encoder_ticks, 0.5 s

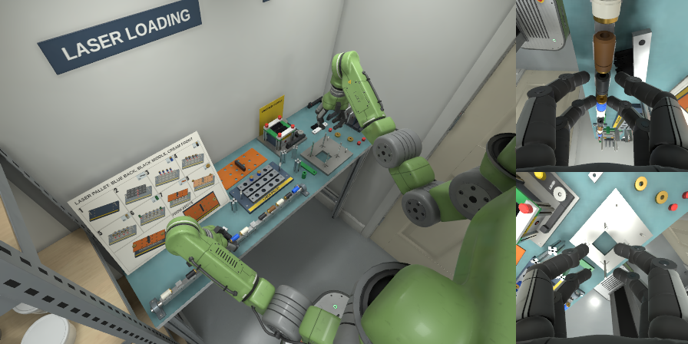R joints 17 24 72 19 119 148 -126, 594 -357 165, 4 -4 -100, -66 -75 0, 30, tips 19 -23 146, 18 23 146, -18 23 146, -18 -23 146. L joints 19 -9 64 57 139 160 -74, 494 219 40, 2 -46 -89, 100 4 0, 30, tips 18 23 147, 18 -23 147, -18 -14 148, -18 14 148. Torso joints 694. Base. Camera 151 381 874, 48 -40 -78, -64 -77 0
2238,2326,2872,2260,3399,3727,619,30,19,-23,146,18,23,146,-18,23,146,-18,-23,146,2260,1947,2774,2701,3634,3863,1208,30,18,23,147,18,-23,147,-18,-14,148,-18,14,148,694,0,0,2048

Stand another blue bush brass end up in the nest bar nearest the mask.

2238,2327,2871,2260,3399,3727,619,30,19,-23,146,18,22,147,-18,23,147,-18,-23,147,2132,1929,2951,2616,3442,3908,1213,30,18,23,147,18,-23,147,-18,-8,146,-18,7,145,694,0,0,2048
